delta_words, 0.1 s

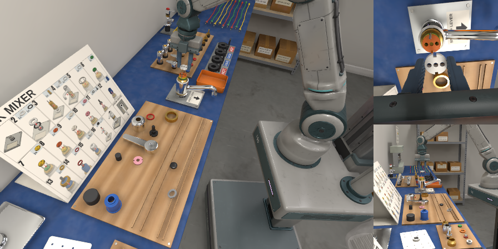R 31 475 735, 0 100 -1, 95 0 -31, 32. Camera 641, 6 75 66, 100 -9 0

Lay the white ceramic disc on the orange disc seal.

R left 1 down 13 away 17 tipaway 0 close 6
